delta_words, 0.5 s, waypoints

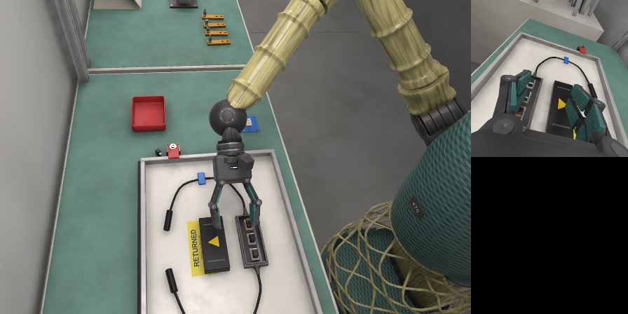R 67 715 395, 13 59 -80, -99 0 -16, 74. Camera 804, 7 78 63, 100 -9 0

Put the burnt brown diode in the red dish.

R right 40 up 3 away 25 ccw 1
